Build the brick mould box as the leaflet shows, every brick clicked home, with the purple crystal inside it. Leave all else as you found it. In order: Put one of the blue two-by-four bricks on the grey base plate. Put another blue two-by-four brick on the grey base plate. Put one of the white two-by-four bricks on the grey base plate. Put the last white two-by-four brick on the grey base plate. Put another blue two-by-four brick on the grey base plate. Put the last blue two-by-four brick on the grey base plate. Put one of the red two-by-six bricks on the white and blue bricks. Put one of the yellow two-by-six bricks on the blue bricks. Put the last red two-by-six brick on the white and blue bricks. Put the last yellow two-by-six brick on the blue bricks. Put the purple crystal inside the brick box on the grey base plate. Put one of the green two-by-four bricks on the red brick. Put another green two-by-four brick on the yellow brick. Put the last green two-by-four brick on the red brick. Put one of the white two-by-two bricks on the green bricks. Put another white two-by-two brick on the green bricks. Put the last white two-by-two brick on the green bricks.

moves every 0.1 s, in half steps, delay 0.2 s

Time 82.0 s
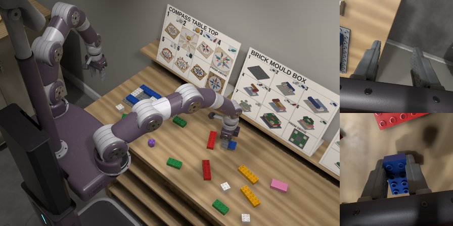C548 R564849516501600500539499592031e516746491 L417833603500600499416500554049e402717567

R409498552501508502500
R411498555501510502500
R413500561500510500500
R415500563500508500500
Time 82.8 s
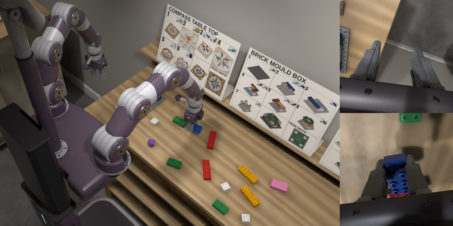C548 R529849539501600500550500587031e499738506 L417833603500600499416500554049e402717567

R419498562501508502500
R418498560500508500500
R418498560500510500500
R417500559501510502500
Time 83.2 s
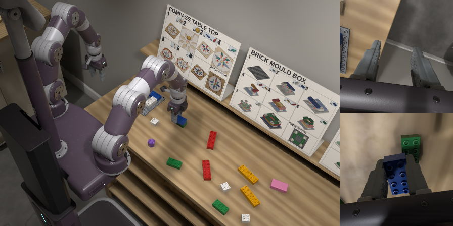C548 R512849551500600500555500583031e488738514 L417833603500600499416500554049e402717567

R415500557501508502500
R417498556503508500500
R420498556503508500500
R418498558501508502500
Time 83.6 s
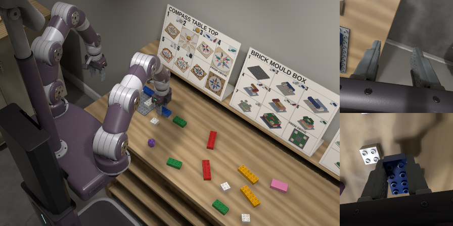C548 R494849564501600499561500579031e476740521 L417833603500600499416500554049e402717567

R418502558501508502500
R428506550
R441510538
R466518521
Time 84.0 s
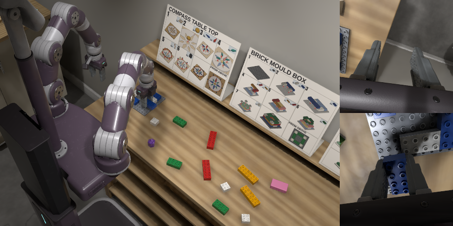C548 R476849576501600499566500575031e465745526 L417833603500600499416500554049e402717567

R488522507
R498516501
R500506497500500500500
hold
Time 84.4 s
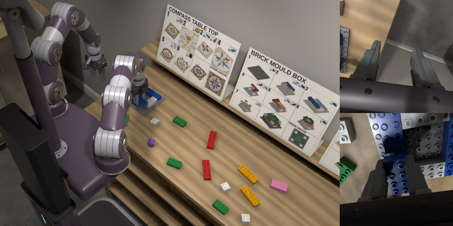C548 R467853582500600500566500575031e461751529 L417833603500600499416501554049e402717567

hold
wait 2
R502498496
R504498495
hold
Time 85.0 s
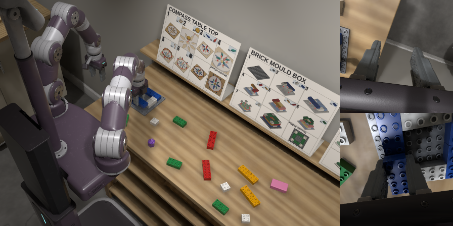C548 R467854582500600500566500575031e460752530 L417833603500600499416501554049e402717567

hold
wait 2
R501498494
hold
R501500494
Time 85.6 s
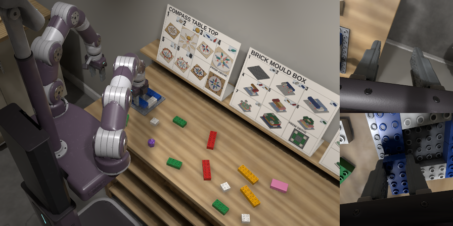C548 R468854582500600500566500575031e461751529 L417833603500600499416501554049e402717567

R501504494
R502508496
R502508499
R500508497
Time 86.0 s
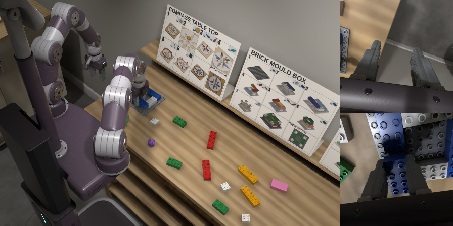C548 R468855581500600500566500575031e461751529 L417833603500600499416501554049e402717567

R499510498
R499510498
R500506500
hold
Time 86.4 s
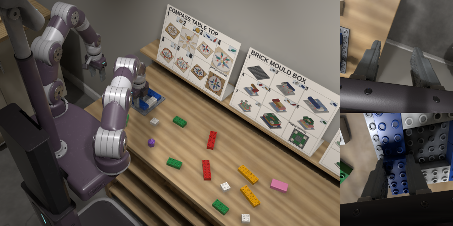C548 R468858581500600500566500575031e461753530 L417833603500600499416501554049e402717567

hold
hold
R499500496501502502500
R499502498
R499502498
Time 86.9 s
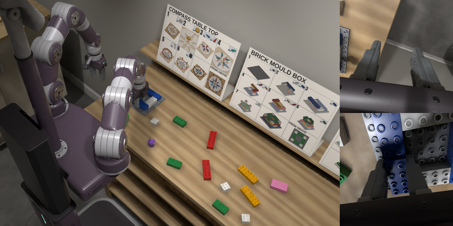C548 R468858582500600500566500575031e461754530 L417833603500600499416501554049e402717567

R500500497
R500502497
hold
R500502497
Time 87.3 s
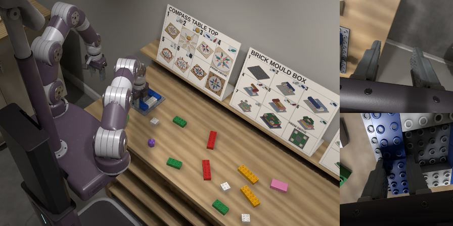C548 R468859582500600500567500575031e461755530 L417833603500600499416501554049e402717567

R499502496
hold
hold
R500504497
R500510497
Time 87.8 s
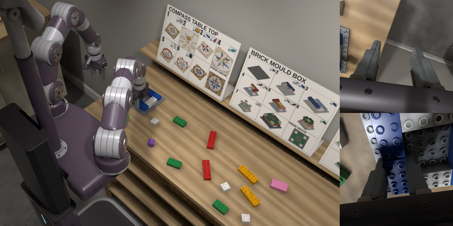C548 R468859582500600500566500575031e461755530 L417833603500600499416501554049e402717567

R499516496
R499518496
R499520496
hold
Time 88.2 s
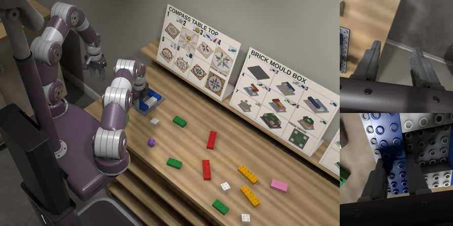C548 R468860582501600500566499575031e461756530 L417833603500600499416501554049e402717567

R499518496
R499520496
hold
hold
hold
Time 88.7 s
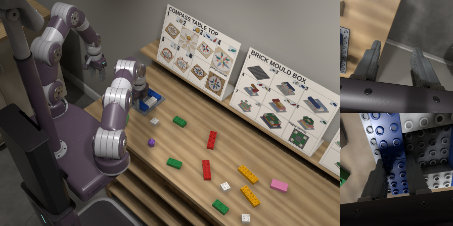C548 R468860582500600500566500575031e461757531 L417833603500600499416501554049e402718567

R499524496
R499528496
hold
R500530497
hold
R499532496
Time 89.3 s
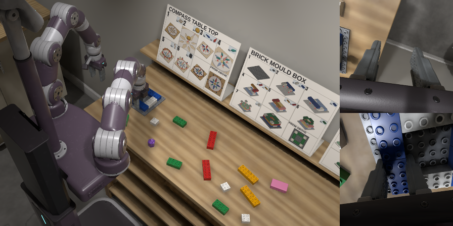C548 R468860582500600500566500575031e461757531 L417833602500600500416501554049e402718567

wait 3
R502502499
R500504497
hold
hold
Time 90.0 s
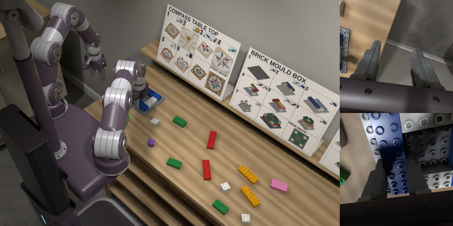C548 R468860582500600500566500575031e461757531 L417833603500600499416501554049e402718567

hold
hold
R500498497
hold
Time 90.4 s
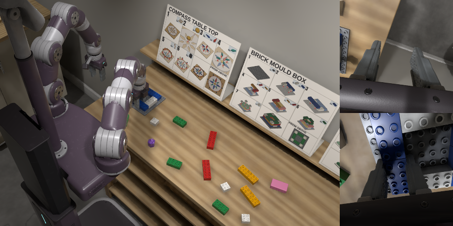C548 R468860582500600500567500575031e461756530 L417833603500600499416501554049e402717567

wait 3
R499498498500500500514
R499498498500500500511
R500498497
hold
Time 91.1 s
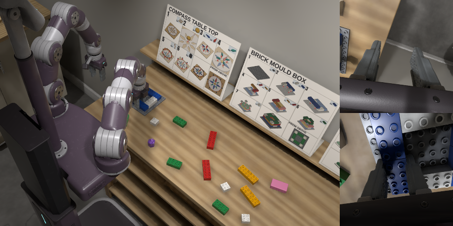C548 R468860582500600500566500575043e461756530 L417833603500600499416501554049e402717567

R500496497
R498492494
R498486494
R501478494
R501474494
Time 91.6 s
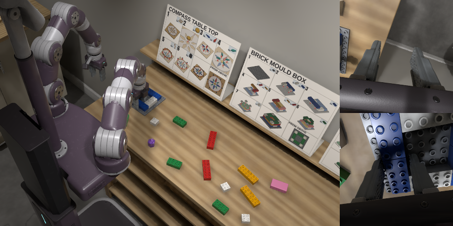C548 R468859582500600500567500575042e461755530 L417833603500600499416501554049e402717567

R500478497
R499486498
hold
hold
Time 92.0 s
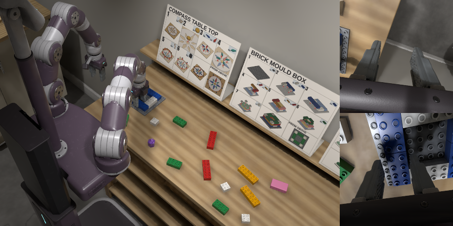C548 R468855582500600500566500575042e461751529 L417833603500600499416501554049e402717567

hold
R504498492500500500460
R509498488500500500460
R512496486500500500463
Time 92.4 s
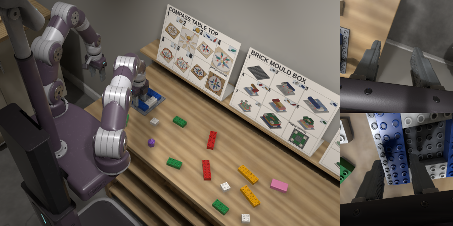C548 R468854581500600500566500575037e461751529 L417833603500600499416501554049e402717567

R512498486
R510498487
R507500490
hold
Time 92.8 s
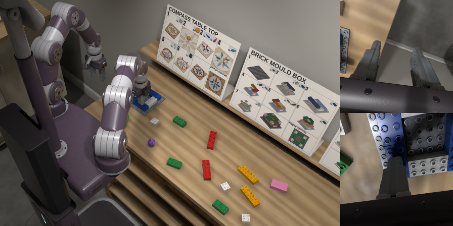C548 R471854579500600500566500575000e463749528 L417833603500600499416501554049e402717567

hold
hold
R502500499
R501502502
R501502502
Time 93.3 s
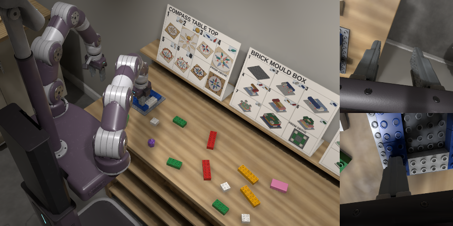C548 R471854579500600500566500575000e463749528 L417833603500600499416501554049e402717567

R500502500
R500504500
hold
R500506497
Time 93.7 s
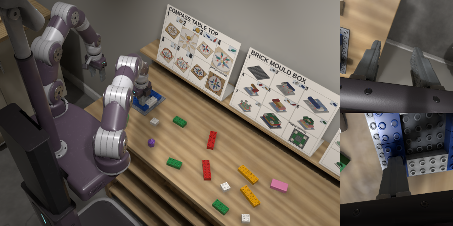C548 R471855579500600500567500575000e463751529 L417833603500600499416501554049e402717567

R500508497
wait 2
R499512498
R499516498
R500520497
R500520497
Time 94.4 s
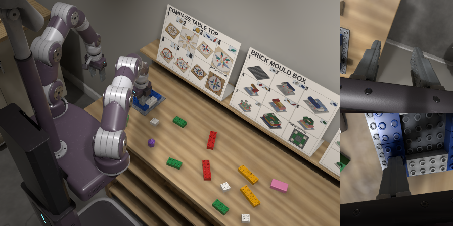C548 R471855579500600500567500575000e463751529 L417833603500600499416501554049e402718567

R500520497
R500522497
hold
hold
hold
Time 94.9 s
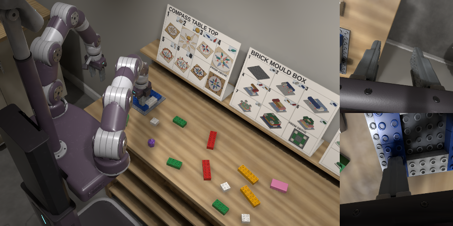C548 R471855579500600500566500575000e463751529 L417833602500600500416501554049e402718567

hold
R500502500
hold
R500494500
R499488496
R499486496
hold
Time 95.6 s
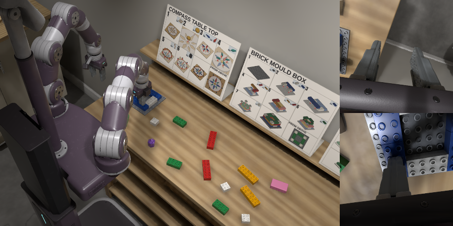C548 R472855580500600499566501575000e463751529 L417833603500600499416501554049e402718567

hold
hold
R500488497500500500540
R502478496502498499540
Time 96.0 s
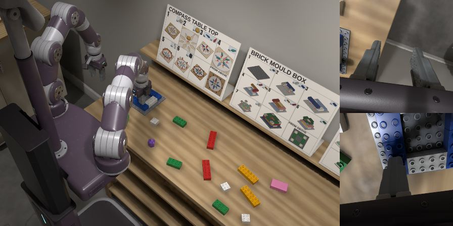C548 R471853580500600500566500575000e463750528 L417833603500600499416501554049e402717567

R512474489502490499536
R525476481500478500500
R538484471498468501500
R547492466500464500500
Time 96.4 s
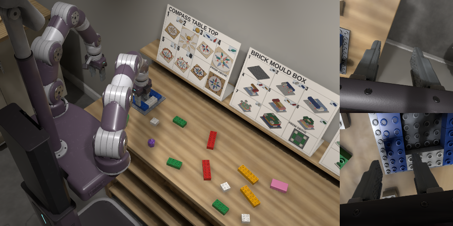C548 R472850579500600501564499577048e463746527 L417833603500600499416501554049e402717567

R550498464500464500500
R550498464500464500500
R550498464499462498500
R549500462499462498500
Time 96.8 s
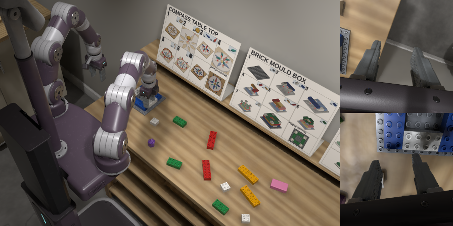C548 R482848573500600501543500590048e469742524 L417833603500600499416501554049e402717567

R551498461500462500500
R551498461500462500500
R552500463499462498500
R552498463499464498500
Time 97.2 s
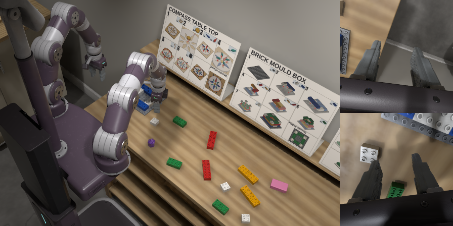C548 R493848566500600501516499599048e476740521 L417833603500600499416501554049e402717567

R549496462500464500500
R548496464500462500500
R548498464499462498500
R550500464499462498500
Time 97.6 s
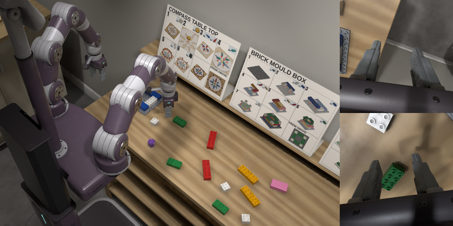C548 R504848558500600501488499599048e483738517 L417833603500600499416501554049e402717567

R552500466500462500500
R552500466500464500500
R550498464500464500500
R550498464499462498500
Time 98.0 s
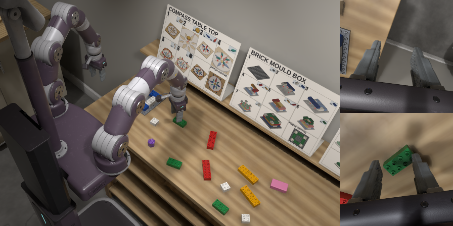C548 R515848551500600500460499592048e490738512 L417833603500600499416501554049e402717567

R550500464499462498500
R552502463500462500500
R551500461502462499500
R550496460500464497500
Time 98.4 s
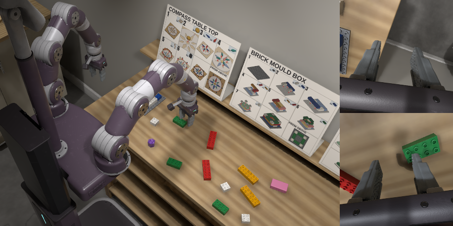C548 R526848544500600500436500577048e496739508 L417833603500600499416501554049e402717567

R549494462499464498500
R549494465499462498500
R550498467500462500500
R549500465500464500500
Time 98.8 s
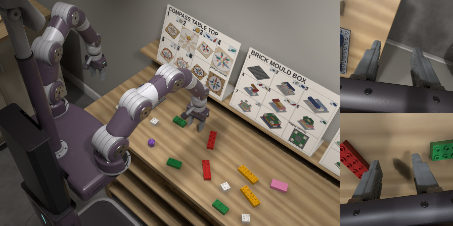C548 R539848536500600500416500554048e504741502 L417833603500600499416501554049e402717567

R550502467500468497500
R550502467500474497500
R541508471500484500500
R529516478
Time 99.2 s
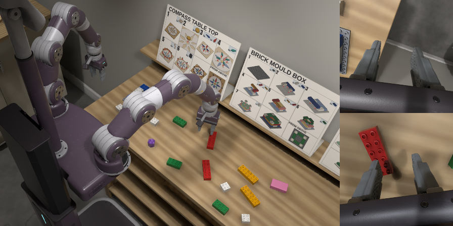C548 R549848530500600501405500533048e508743498 L417833603500600499416501554049e402717567

R514518489
R504514495
R498508497
hold
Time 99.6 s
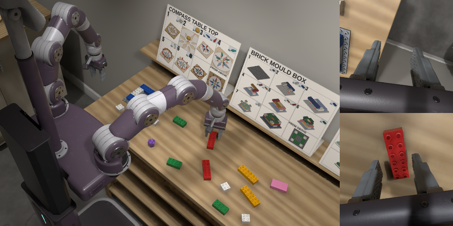C548 R555851526499600501403499526048e513748496 L417833603500600499416500554049e402717567

hold
hold
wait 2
R498498501
hold
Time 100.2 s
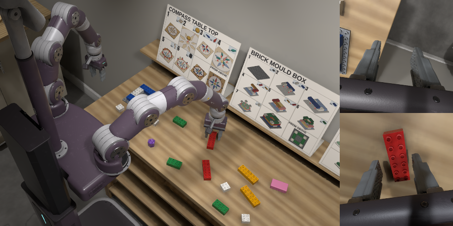C548 R555852525500600500403500526048e513748496 L417833603500600499416500554049e402717567

R497498500
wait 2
R499504498
R497510500
R497520500499500498500
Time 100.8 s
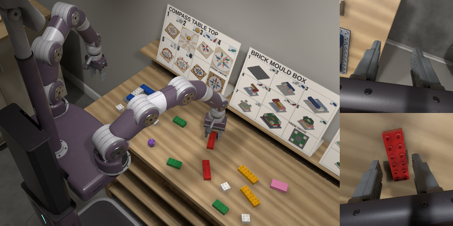C548 R555852526500600500403500526048e513748496 L417833603500600499416500554049e402717567

R496526498
R497526500
R500522500
R499518498
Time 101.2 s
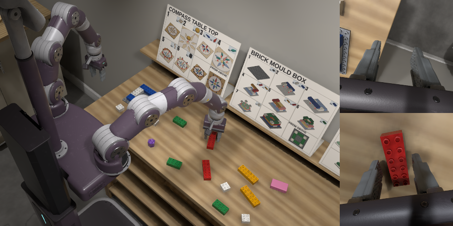C548 R555857526500600500403500526048e513752497 L417833603500600499416500554049e402717567

R498510497
R498504497
hold
hold
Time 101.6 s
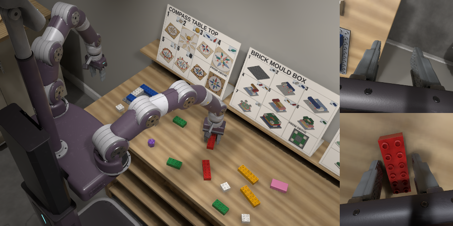C548 R555861526500600500403500526048e514755497 L417833603500600499416500554049e402717567

hold
R499498498500500500460
R497498500500500500460
R497498500500500500460
R499498498
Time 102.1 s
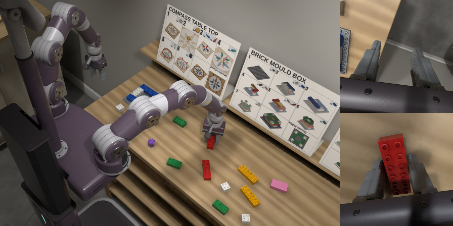C548 R555861526500600500403500526030e514755497 L417833603500600499416500554049e402717567

hold
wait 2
R497482500
R496464501
R489448508500502500500
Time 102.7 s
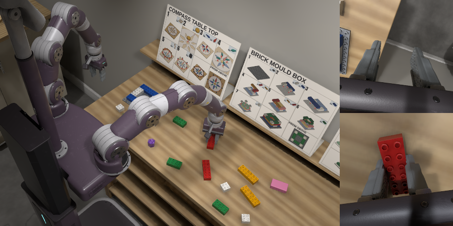C548 R555861526500600500403500526030e514755497 L417833603500600499416500554049e402717567

R476444518500506500500
R455458537500512500500
R437478553500516500500
R427490563500518503500
